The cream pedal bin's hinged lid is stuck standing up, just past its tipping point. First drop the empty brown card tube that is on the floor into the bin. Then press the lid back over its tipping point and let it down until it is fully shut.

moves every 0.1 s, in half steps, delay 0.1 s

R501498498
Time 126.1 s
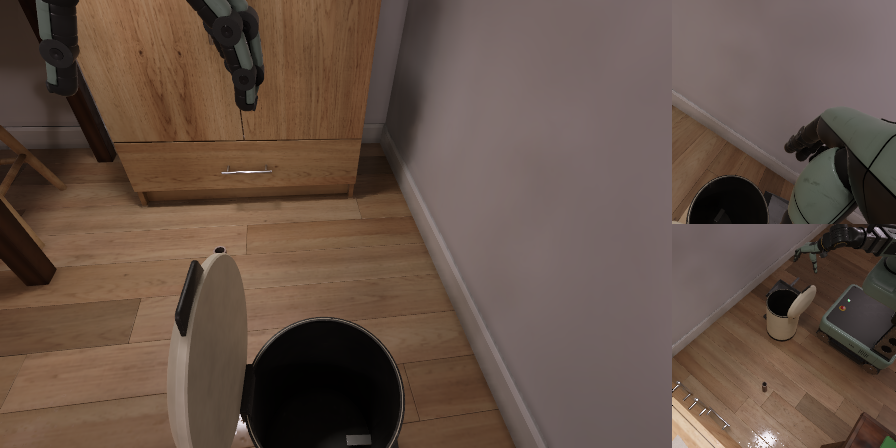C544 R470525311500600500599500514096t515488623i521606624m504606625r487607622e435482281

R498504506500498500500
R493514520500492500500
R488528538500484500500
R481542555500478500500
R474552572500470500500
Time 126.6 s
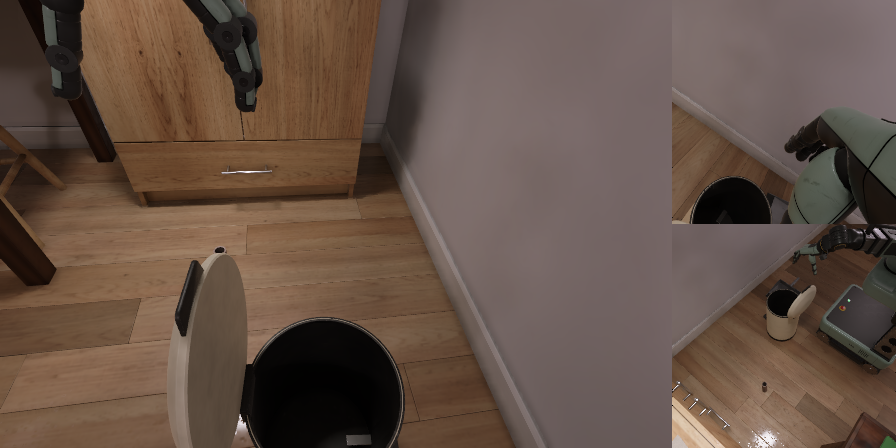C544 R469527314500600499598500518096t515488623i521606624m504606625r487607622e434483282

R469560586502466501500
R466564593502464501500
R466566596502462501500
R466566596502462501500
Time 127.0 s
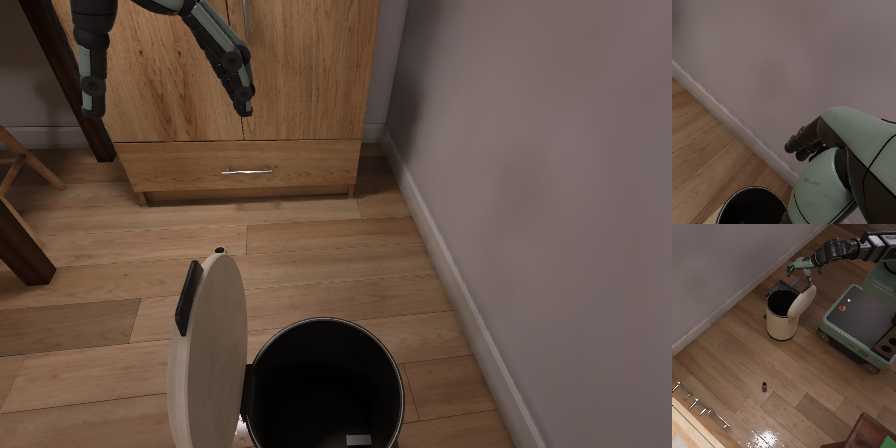C544 R464538329500600499593500537096t515488623i521606624m504606625r487607622e432493293

R466568596502462501500
R466568596502462501500
R466570596502462501500
R463570594502462501500
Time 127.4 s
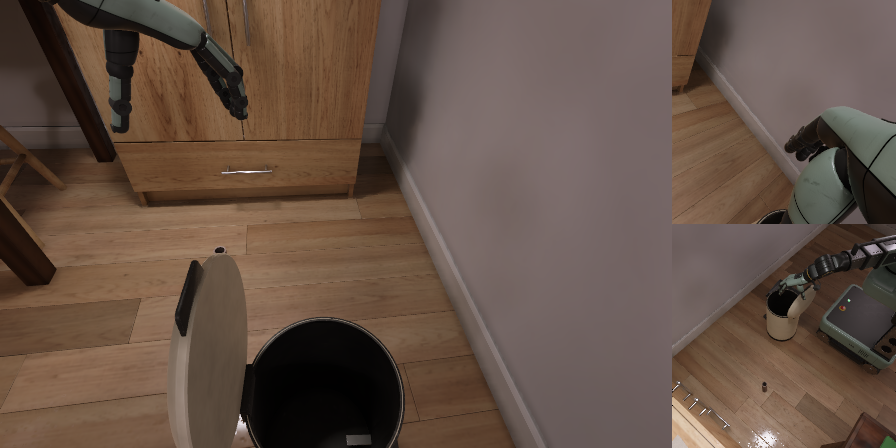C544 R459548343500600499584500554096t515488623i521606624m504606625r487607622e431499301

R463568594502462501500
R463568594502462501500
R464570597502460501500
R464572597502460501500
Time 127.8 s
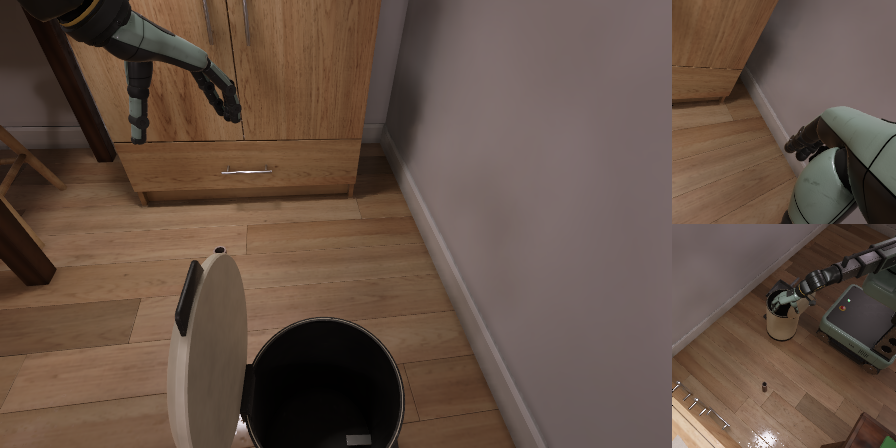C544 R452560359500600499570501571096t515488623i521606624m504606625r487607622e430509312

R464570599502462501500
R461568600502462501500
R460566602502462501500
R458568600502462501500
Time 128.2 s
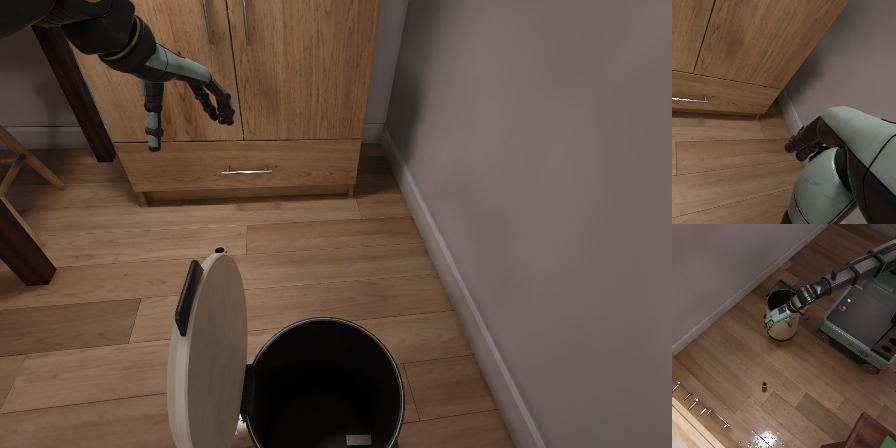C544 R446572375500600499553501585096t515488623i521606624m504606625r487607622e429519325

R460570599502462501500
R461570597502462501500
R462570596502462501500
R464568592502462501500
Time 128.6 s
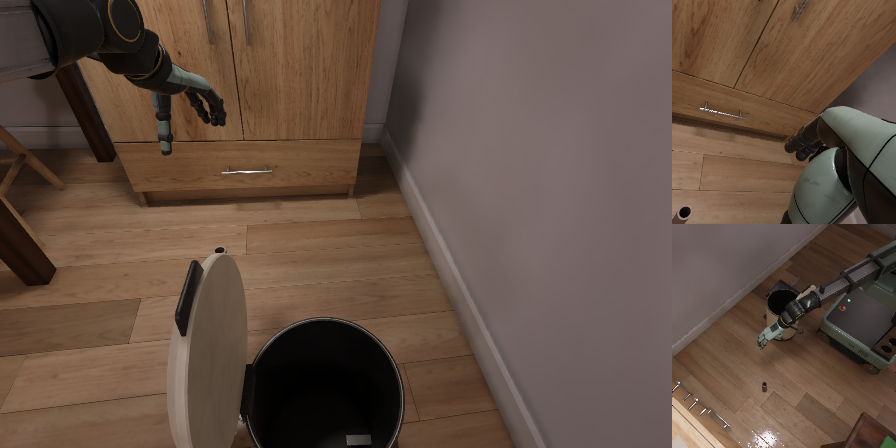C544 R439584392500600499533501594096t515488623i521606624m504606625r487607622e429529340

R467566585502466501500
R473556574502470501500
R478542558502478501500
R485526538502484501500
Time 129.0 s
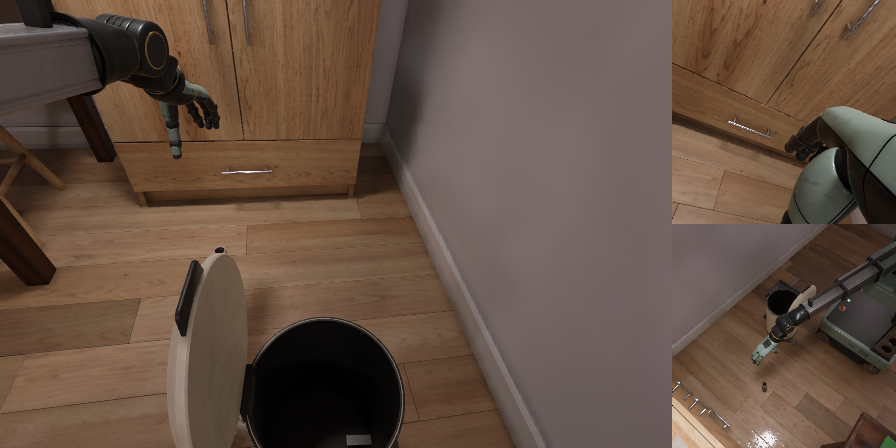C544 R433595406500600500513500599096t515488623i521606624m504606625r487607622e429539354

R493512520
hold
R502498501500500500500
hold
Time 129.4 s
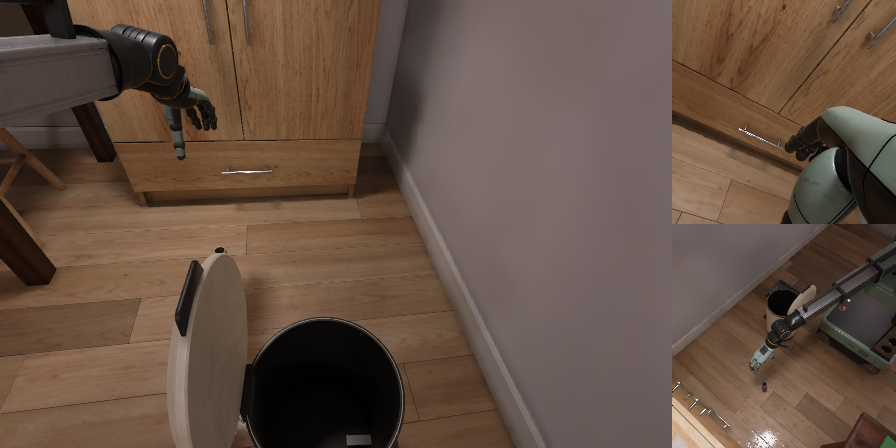C544 R431599411500600500506500600096t515488623i521606624m504606625r487607622e429543359

hold
R501498498
R501504498
R501512498e500516500
R501524498e500528500
R500536500e499540502
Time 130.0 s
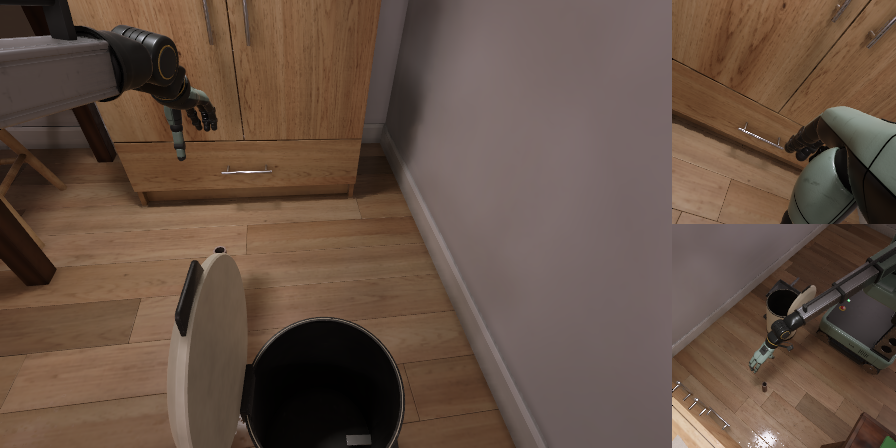C544 R431601411500600500507500600096t515488623i521606624m504606625r487607622e429545359

R500546500e497550500
R500556500e500560500
R501568498e502568501
R501568498e500570500
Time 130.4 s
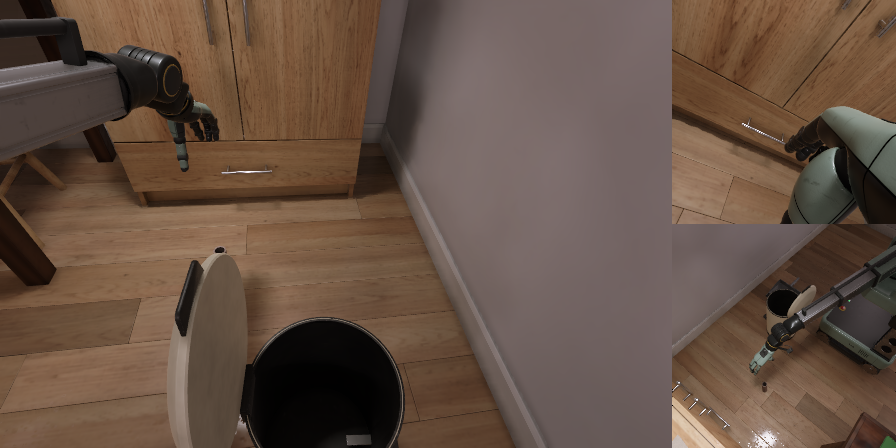C544 R431607411500600500507500600096t515488623i521606624m504606625r487607622e429551359

R501562498e500564500
R501552498e502554501
R501552498e500556500
R501554498e500558500
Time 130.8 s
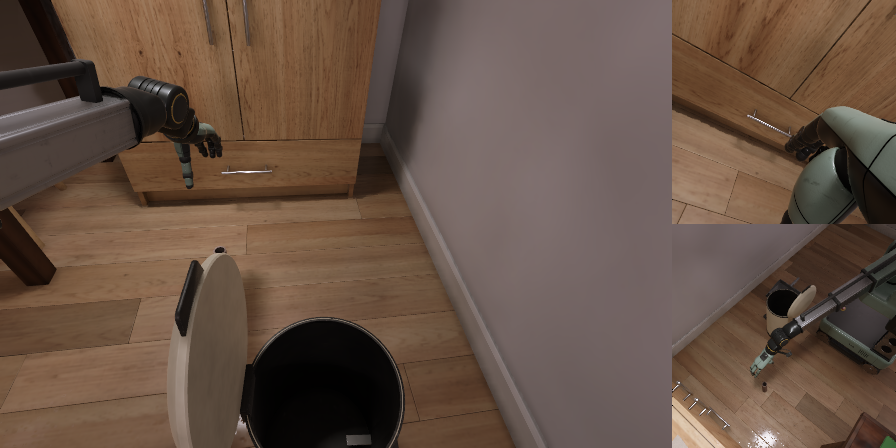C544 R431619411500600500507500600096t515488623i521606624m504606625r487607622e429564359

R500558500e500562500
R500554500e502558501
R500554500e502558501
R501554498e500558500
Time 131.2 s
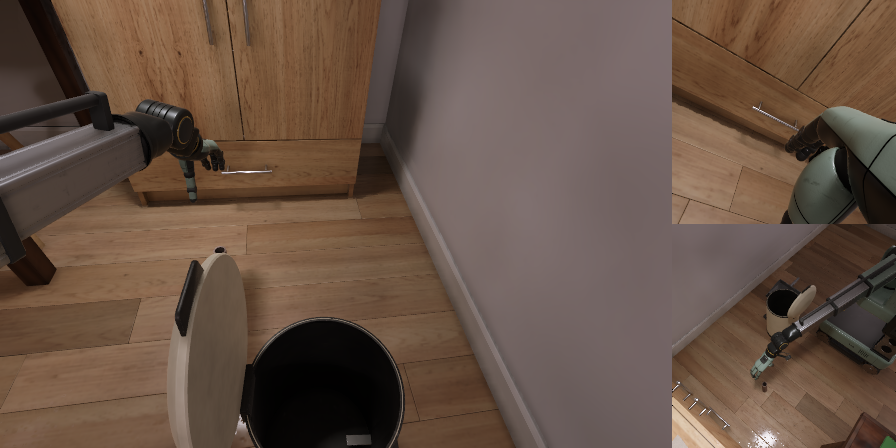C544 R431629411500600500507500600096t515488623i521606624m504606625r487607622e429574359

R501556498e503560500
R501558498e500562500
R500558500e500562500
R500556500e500560500
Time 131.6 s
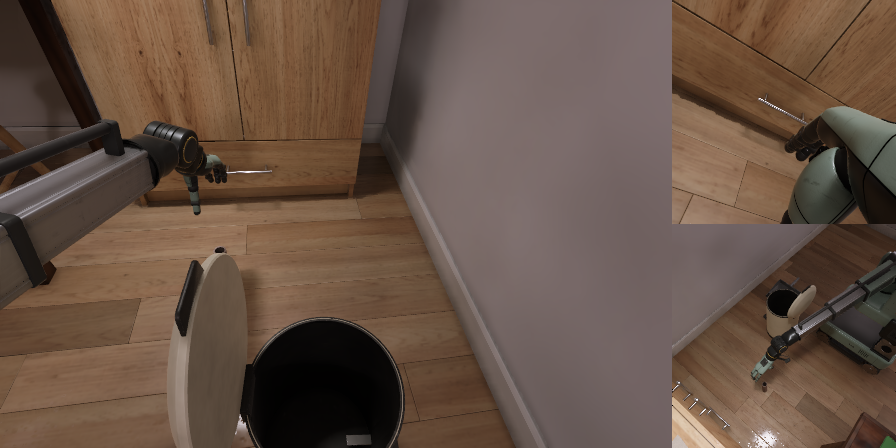C544 R431638411500600500507500600096t515488623i521606624m504606625r487607622e429581359

R500552500e500556500
R500546500e502550501
R501548498e500552500
R501554498e502556501
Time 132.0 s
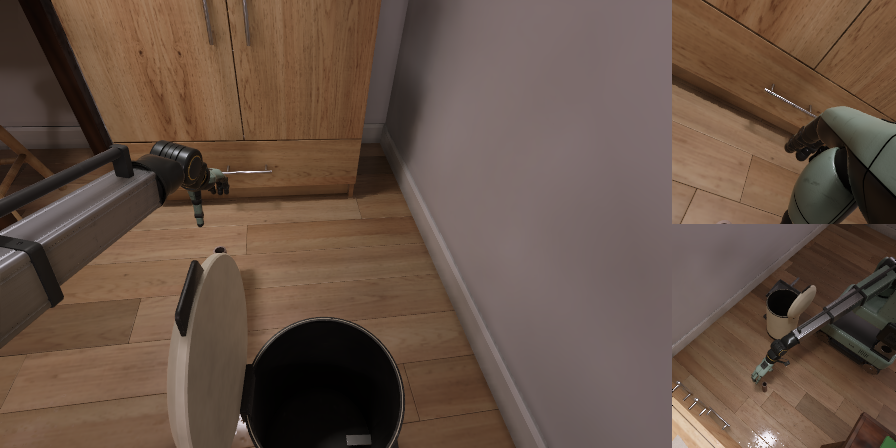C544 R431647411500600500507500600096t515488623i521606624m504606625r487607622e429590359

R501556498e500560500
R500554500e500558500
R500546500e502550501
R500536500e502540501
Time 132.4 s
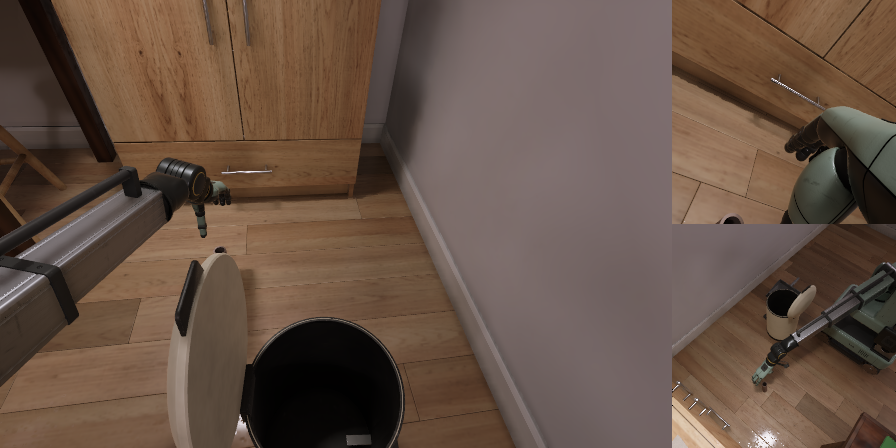C544 R431656411500600500507500600096t515488623i521606624m504606625r487607622e429600359

R500526500
hold
hold
hold
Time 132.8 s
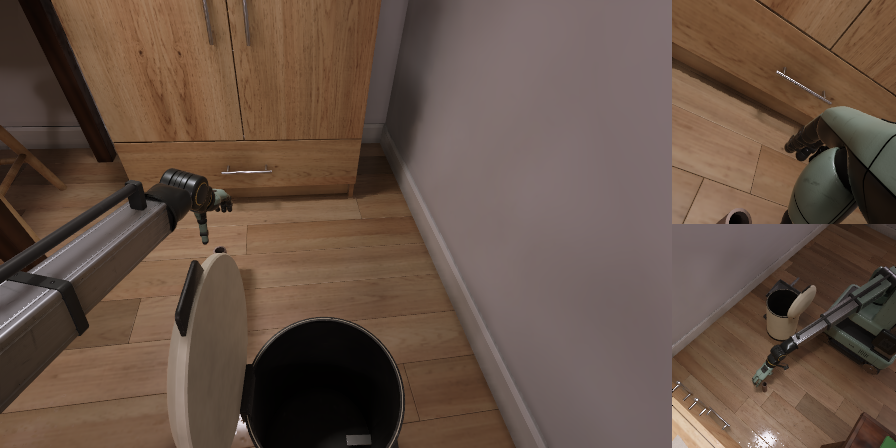C544 R431661411500600500507500600096t515488623i521606624m504606625r487607622e429605359

hold
R500512500t500501500i500499500m500499500r500499500
R500524500t500504501i500496501m500495500r500495500
R500544500t500508501i500492501m500492500r500492500
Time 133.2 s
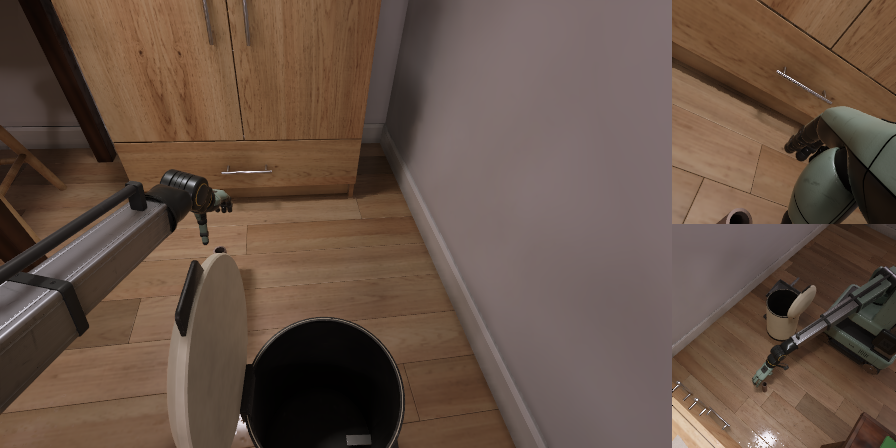C544 R431662411500600500507500600096t515489623i521605624m504606625r487606622e429605359

R501558498t500510501i500490501m500490500r500490500
R501574498t500511500i500490500m500489500r500490500
R501584498t500511500i500490500m500489500r500489500
R501590498t500504500i500499500m500498500r500494500
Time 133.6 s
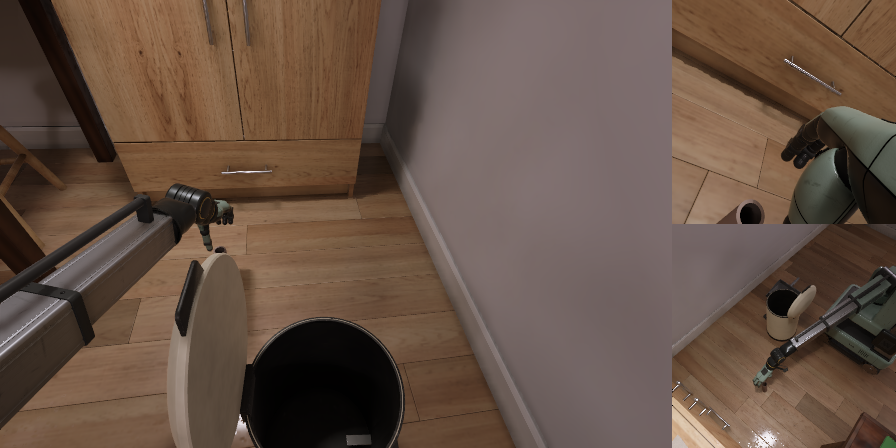C544 R431672411500600500507500600076t515501624i521592625m504593625r488594622e429613359

R502588501t500510500i500494500m500497500r500494500
R502582501t500503500i500499500r500499500
R500572500t500503500i500496500m500495500r500497500
R500560500t500502500m500499500
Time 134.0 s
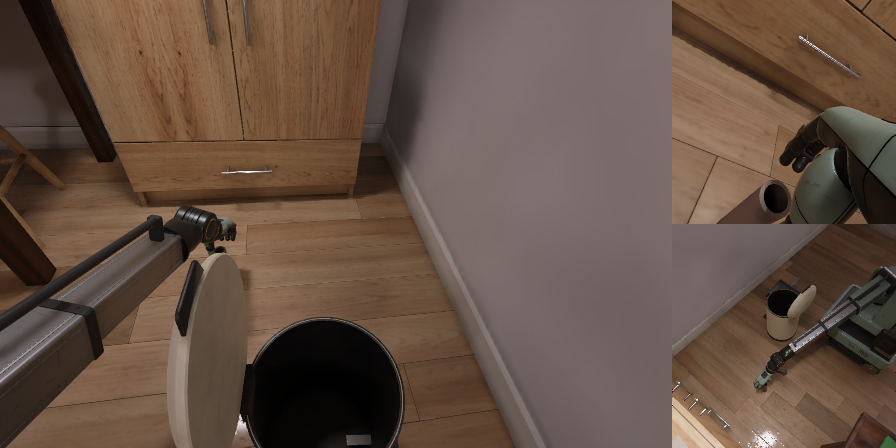C544 R431687411500600500506500600064t515509624i521587626m504589625r488587622e429626360

R500546500t500513499i500493500m500497500
R500528500t499500500i500499500m500499500
Rt500497500i500499500m500498500
Ri500502500
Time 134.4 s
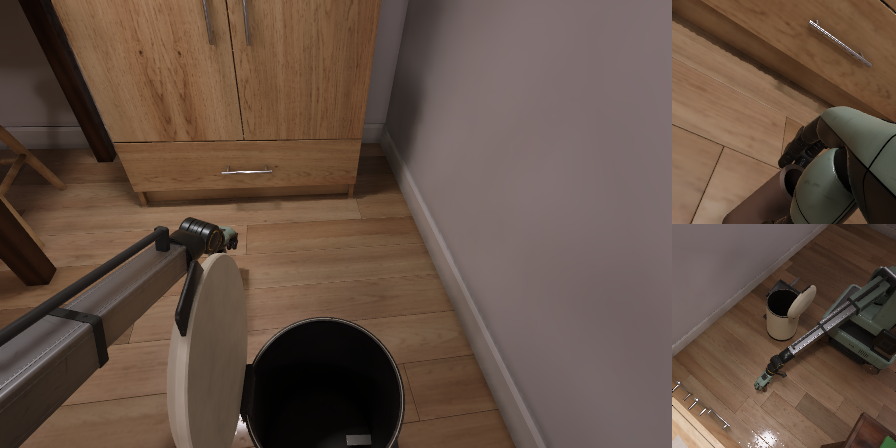C544 R431695411500600500507500600056t515514624i521584626m504586625r488586622e429634361

Rm500499500
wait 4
R500496500
hold
hold
Rt500504500i500497500m500496500r500497500
Rt500505500i500496500m500495500r500495500
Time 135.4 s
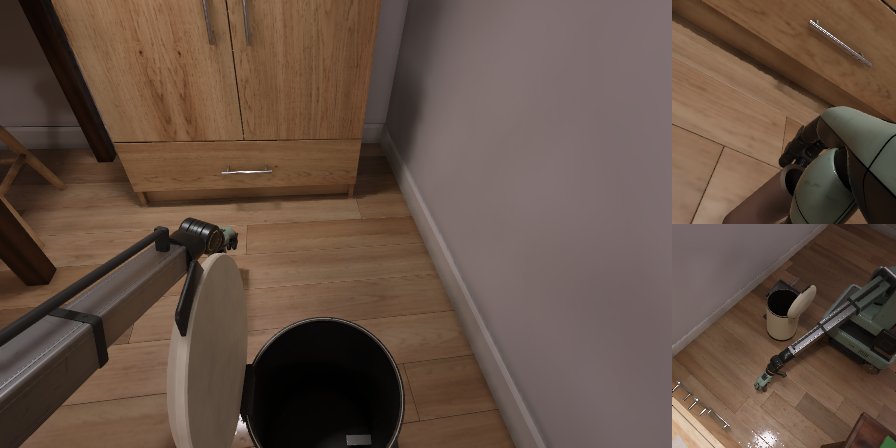C544 R431695411500600500507500600060t515509624i521585626m504585625r488586622e429635360

Rt500505500i500496500m500495500r500495500
Rt500504500i500495500m500495500r500495500
Rt500504500i500495500m500495500r500495500
Rt500504500i500495500m500495500r500495500
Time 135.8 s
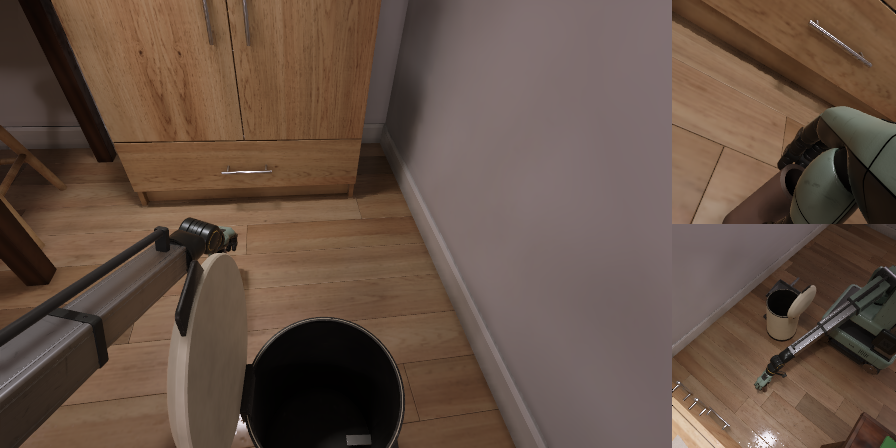C544 R431695411500600500507500600049t515515624i521579626m504579625r488580622e429635360

Rt500504500i500494500m500495500r500495500
Rt500504500i500494500m500495500r500495500
Rt500504500i500494500m500495500r500495500
Rt500504500i500494500m500495500r500495500
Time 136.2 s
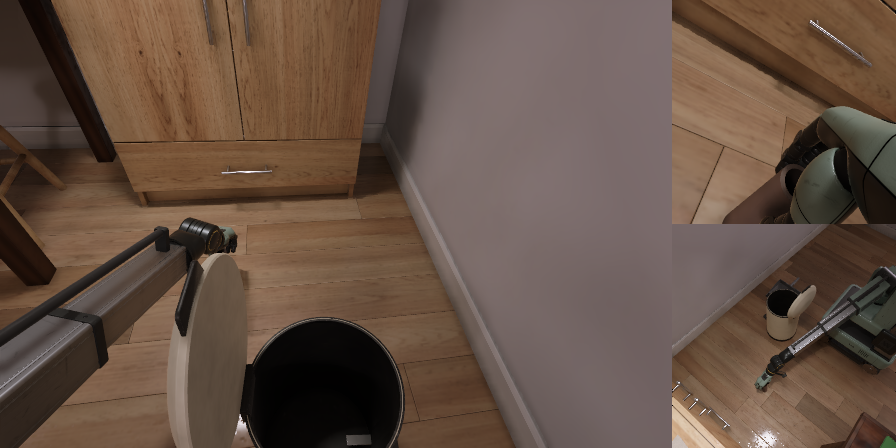C544 R431695411500600500507500600037t515519624i521572626m504572625r488573622e429635360

Rt500504500i500494500m500495500r500495500
Rt500504500i500494500m500495500r500495500
Rt500499500i500499500m500495500r500495500
Rt500499500m500495500r500495500
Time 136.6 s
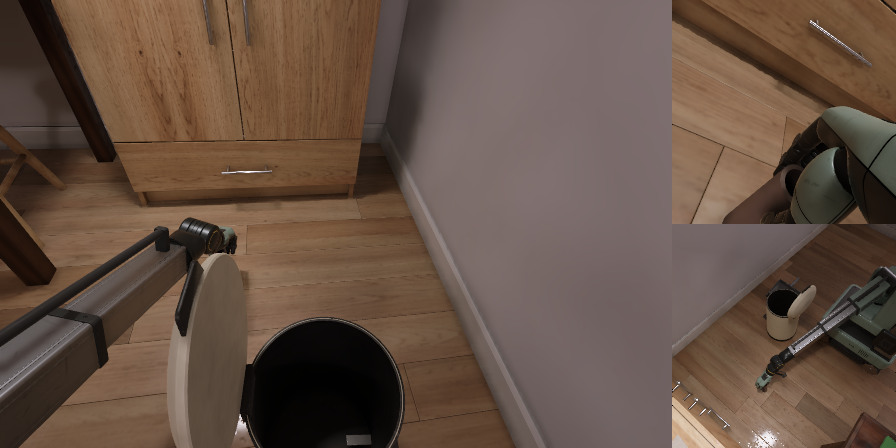C544 R431695411500600500507500600030t515522625i521567626m504567626r488567622e429635361

Rt500504499i500496499m500500499r500494500
Rt500511498i500493498m500500499r500495500
Rt500510498
Rt501510499m500498500
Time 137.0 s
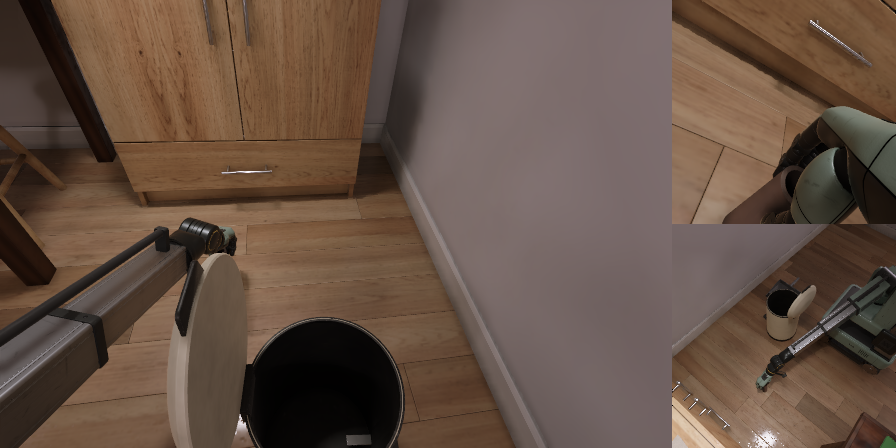C544 R431695411500600500507500600028t515522624i521566626m504566625r488561622e429635360

hold
Rm500497499
R500496500t501509498i499493499
R500492500t501510498
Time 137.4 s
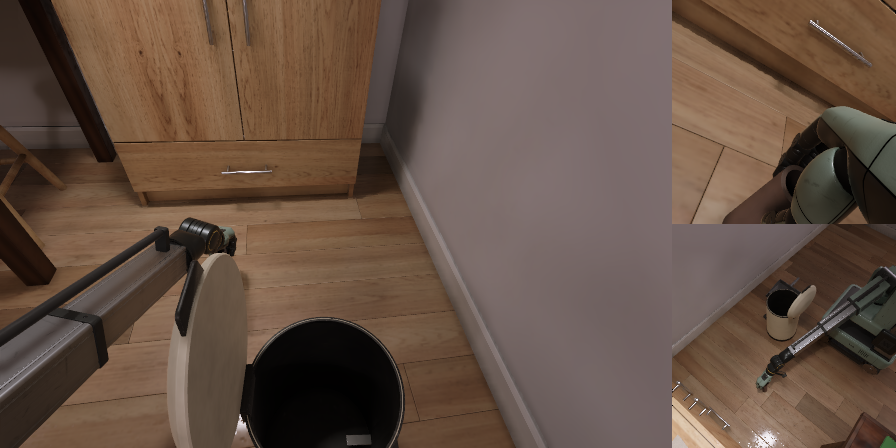C544 R431695411500600500507500600028t515523625i521566625m504566625r488560622e429635360

R500484500e500488500
R500472500i500492498e500476500
R500460500e500464500
R500448500e500452500
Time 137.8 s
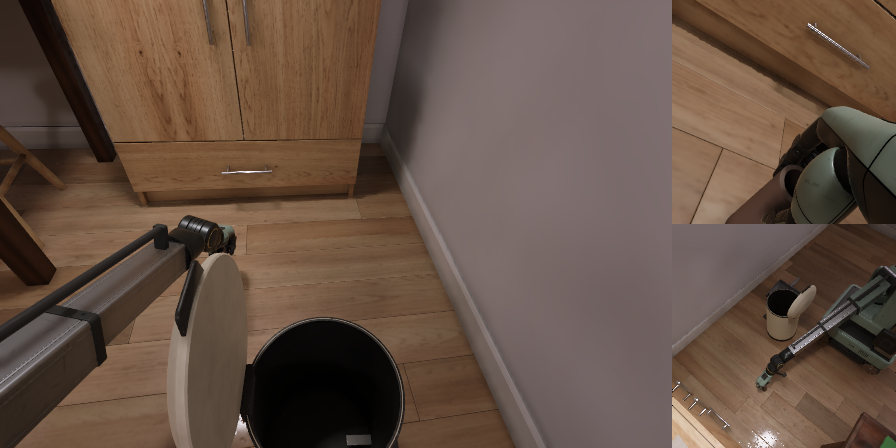C544 R431692411500600500507500600027t515523625i521566626m504566625r488560622e429633360

R500438500t501511498e500442500
R500428500e500432500
R502428501e500434500
R502432501e500436500
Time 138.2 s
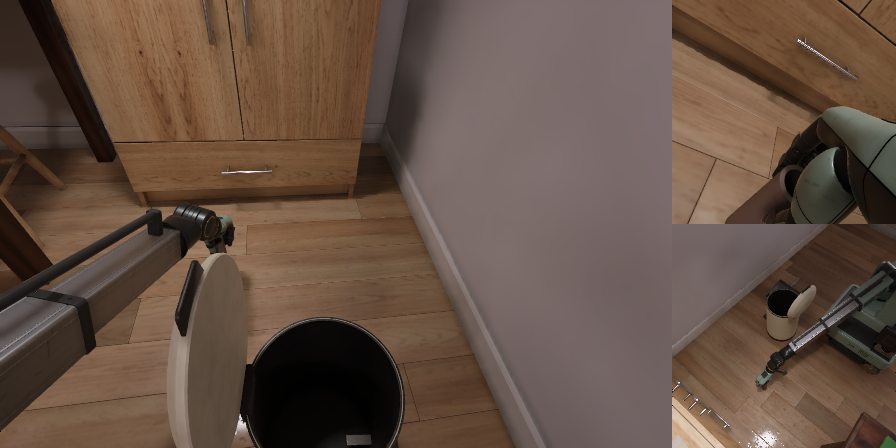C544 R431682411500600500507500600027t515523625i521566626m504566625r488560622e429624360

R501438498e500440497
R501436498e498440499
R501436498t502512497m500497499e498440499
R500436500i499492497e500440500
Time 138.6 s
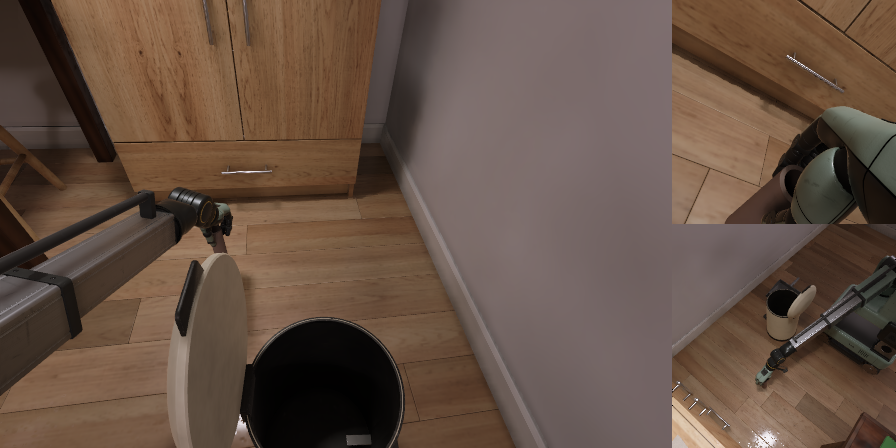C544 R431672411500600500507500600027t515523625i521566626m504566625r488560622e429613360

R500438500e500442500
R500438500i499491498e498442499
R500438500e500442500
R500440500e500442500
